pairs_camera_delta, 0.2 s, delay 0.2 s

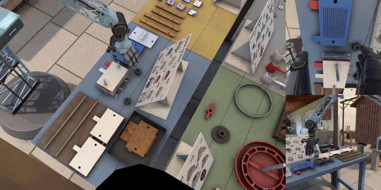R -126 -225 1334, -3 42 91, 86 47 -19, 152, tips 0 -93 176, 30 90 179, 0 91 178, -30 91 178. Base. Camera 1222, 3 -41 -91

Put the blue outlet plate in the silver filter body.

position x=+49 y=-65 z=+47 rotation rx=+0.5 ry=-0.3 rz=+0.3 thumb thumb_x=+0 thumb_y=+1 thumb_z=+0 index index_x=+0 index_y=+0 index_z=+0 middle middle_x=+0 middle_y=-1 middle_z=+0 ring ring_x=+0 ring_y=-1 ring_z=+0
